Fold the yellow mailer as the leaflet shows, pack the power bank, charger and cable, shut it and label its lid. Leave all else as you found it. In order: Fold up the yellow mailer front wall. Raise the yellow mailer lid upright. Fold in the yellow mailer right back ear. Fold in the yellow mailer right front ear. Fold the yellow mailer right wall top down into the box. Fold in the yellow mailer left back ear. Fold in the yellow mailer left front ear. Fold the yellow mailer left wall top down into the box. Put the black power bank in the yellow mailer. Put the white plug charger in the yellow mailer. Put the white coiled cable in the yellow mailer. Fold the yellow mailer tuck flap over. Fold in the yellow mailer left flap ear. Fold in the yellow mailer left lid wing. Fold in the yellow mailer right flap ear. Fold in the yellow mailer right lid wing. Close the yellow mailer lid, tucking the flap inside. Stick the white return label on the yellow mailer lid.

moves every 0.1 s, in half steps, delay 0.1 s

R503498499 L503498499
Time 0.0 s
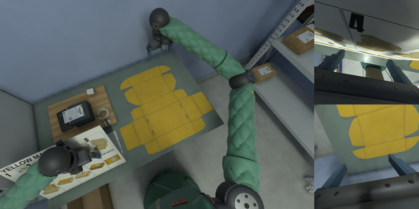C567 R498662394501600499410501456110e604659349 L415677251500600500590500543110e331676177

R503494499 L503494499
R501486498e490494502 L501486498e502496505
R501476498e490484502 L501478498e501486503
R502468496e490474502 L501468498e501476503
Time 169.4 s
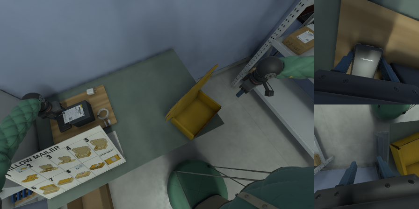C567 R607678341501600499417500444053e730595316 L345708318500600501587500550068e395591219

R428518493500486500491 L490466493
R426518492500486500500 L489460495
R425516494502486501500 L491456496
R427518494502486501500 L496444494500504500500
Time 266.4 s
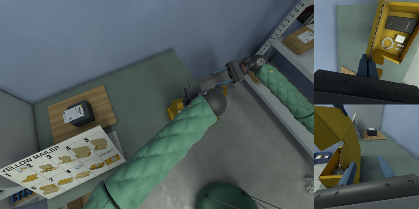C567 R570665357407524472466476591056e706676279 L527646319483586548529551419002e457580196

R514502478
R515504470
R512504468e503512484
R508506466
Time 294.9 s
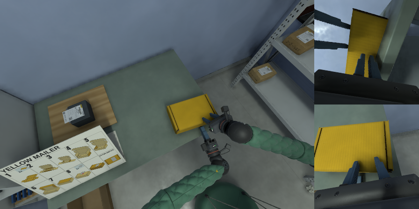C567 R564691313467576556586500550040e697692258 L558706300467501594500600499011e480648193

R522464494 L505476474493500497500
R523468497 L503480477493500497500
R514480497 L503486488
R507492499 L500494496498500499500
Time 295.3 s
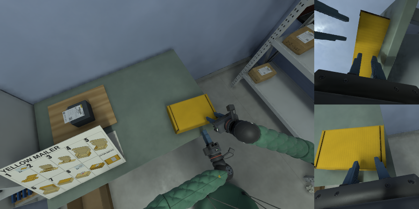C567 R567684312467576556586500550040e699691260 L559701295467507594502600493025e476645190

hold
hold
L495488491497506503505
L484478482494512504500
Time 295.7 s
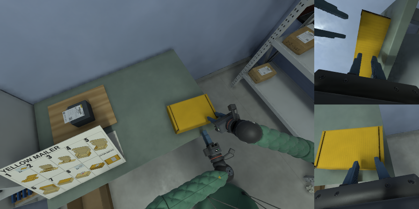C567 R568684312467576556586500550040e699691260 L558701294467508594503600492025e476644190

L473468473491520505500e449438467
L467464466489524506504
L456456466487528505500
L454456465484530506504e435400433
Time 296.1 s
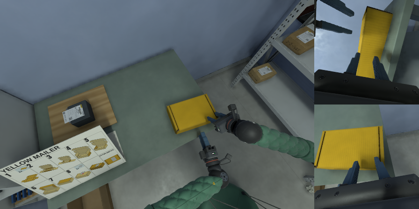C567 R568684312467576556586500550040e699691260 L553695289479514597498599486035e466633182

Re493502497 L456456466486530507500
L458458466486532507504
L461462470484532506500
L463462475484532506504e467412436
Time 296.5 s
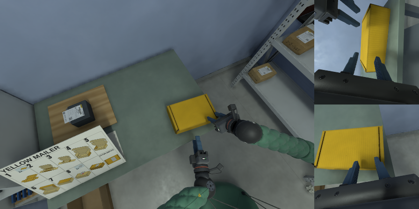C567 R568684312467576556586500550040e699691260 L543687282500524597489597477043e453613166

L467466481484532506500
L469470486485532509505
L469474491485532509500
L471476492484530506504
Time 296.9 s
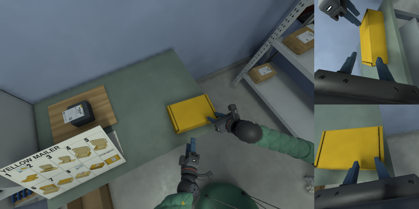C567 R568684312467576556586500550040e699691260 L536680277520535592478593470052e447596152

L473476493484530506500
L473476493484532506505
L472478494486532507500
L472478494486530507505
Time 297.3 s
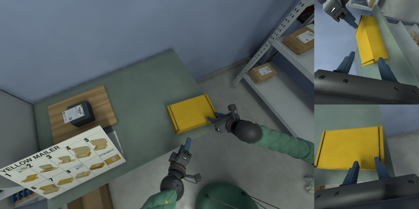C567 R568684312467576556586500550040e699691260 L529676276538546580467588466061e446583145

L474478495483530508500
L472476494483530508504
L472476494483532508500
L474478491484532506505e502476512
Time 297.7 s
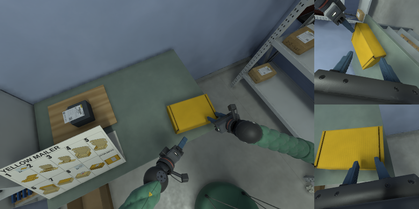C567 R568684312467576556586500550040e699691260 L522671275552556565454582465070e446569147

L471476492486532507500e501492507
L469480491485530509503e500502509
L473480493484528506500e500510511
L475478491487526505500e500512511
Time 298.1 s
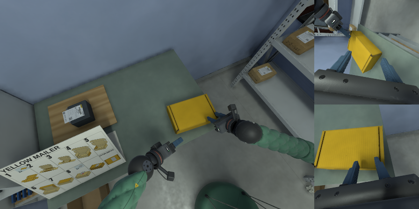C567 R568684312467576556586500550040e699691259 L516668273562565545443576469078e446564147

L480484491489522506500e500514511
L485486494491516505500
L493490495
L501492498500502500505
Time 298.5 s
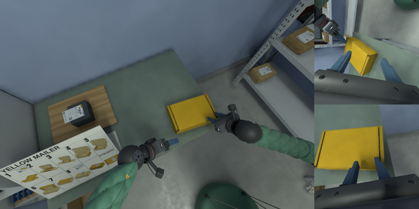C567 R568684312467576556586500550040e699691260 L511665271565570529435571472078e446565147

hold
hold
hold
hold
R503494499e493494501 L503494499e501504513
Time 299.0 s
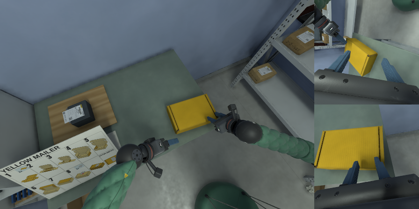C567 R568684312467576556586500550040e699691260 L510664271565570528435571473083e446565147

R503484499e493484501 L503484499e501494513
R503470499e493472501 L503470499500500500503e501480513
R503458499e492460503 L503458497e502468512
R503448499e491454507 L503448497e500462511
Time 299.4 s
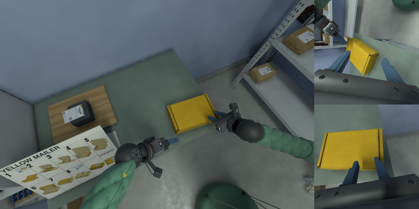C567 R568679312467576556586500550040e699688260 L510660271565570528435571473083e446563147

R503446499e490454509 L503446499499500502496e500460509
R503450499e489456506 L503448499e500462511
R503456499e490458502 L503454499e501464513
R503456499e492458503 L503456499e501464513
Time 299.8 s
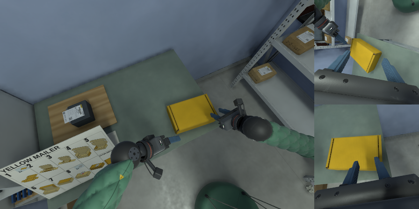C567 R568669312467576556586500550040e699679260 L510650271565571528435571472080e446553146

R503456499e492458503 L503456499e501464513
R503458499e492458503 L505458498e501466513
R503456499e492458503 L505456498e501464513
R503456499e492456503 L503456499e501464513
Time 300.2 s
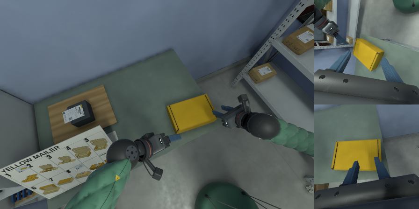C567 R568660312467576556586500550040e699670260 L510641271565571528435571472080e446545146

R503456499e493456501 L503456499e501464513
R503458499e493456501 L503456499e501462513
R503464499e494458499 L503462499e500464515
R503478499e494470498 L503476497e501476518
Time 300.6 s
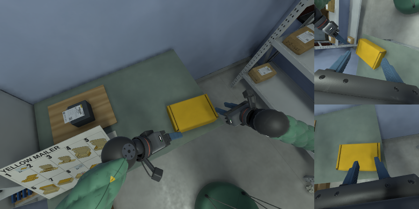C567 R568652312467576556586500550040e699661260 L510632271565571528435571472080e446535147

hold
hold
hold
R503494499
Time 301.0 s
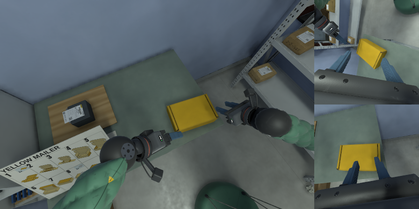C567 R568650312467576556586500550040e699657259 L510631271565571528435571472080e446532147

hold
hold
B502501500
L503496499 B506502500
B510504501
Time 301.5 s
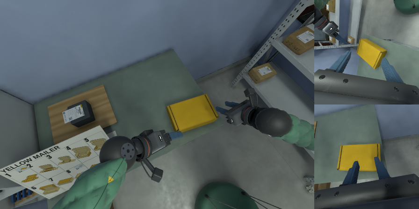C567 R568650312467576556586500550040e699657260 L510630271565571528435571472080e445532147

B513505502
B516507502
B520508502
R503496497 B524509502
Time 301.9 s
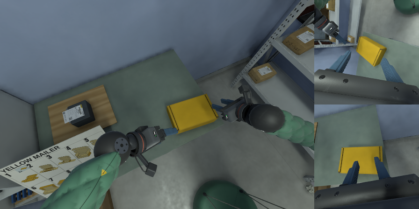C567 R563650316467576556586500551040e694657264 L505631275565571528435571472080e441532151

B526510502
B528512503
B531513503
B533513503
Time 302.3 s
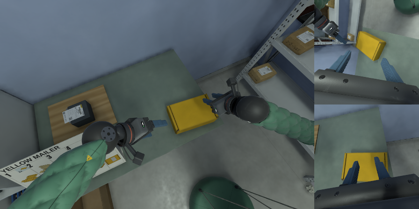C567 R553650324466576556586500551040e685657272 L496630282565571529435571472080e433532157

B534514503
B536514504
B537514504
B537515504
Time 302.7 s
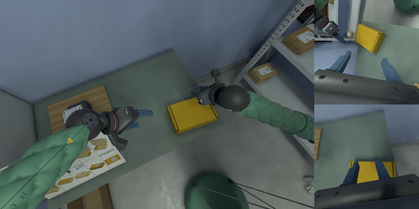C567 R540650333466576556585500552040e673657283 L483631291564571529436571471080e421532166

B536515503
B537515503
B536514503
B535514504
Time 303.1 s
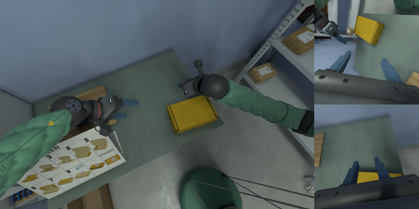C567 R526650344465576555585500553040e659657295 L470631301564571530436571470080e409532175

B532513504
B531513503
B529512502
B526510502
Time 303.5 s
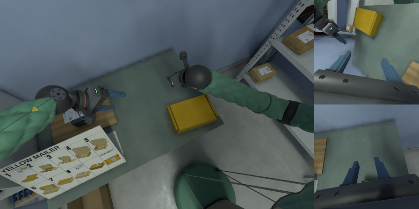C567 R512650353465576555584500554040e646657306 L457630310564571531436571470080e397532183

B523509503
B521508502
B518507501
B513506501
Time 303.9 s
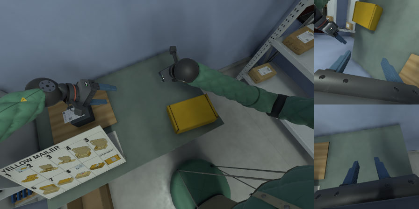C567 R503650360464576555584500554040e638657313 L448630316564571531436571469080e389532189

B509504501
B506502501
hold
hold
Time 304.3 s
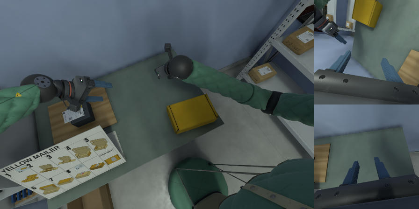C567 R499650363464576555584500555040e634657317 L444631319564571531437571469080e386532191

hold
hold
hold
L489500499e498522504
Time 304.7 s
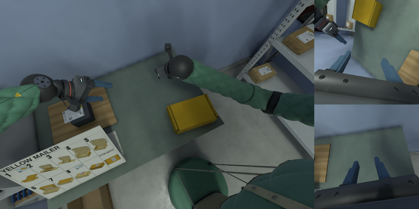C567 R499650363464576555584500555040e633657317 L444630319563571531436571469080e386532192

L477502497
L462506495e499528493
Re492498503 L454508497
L446514496
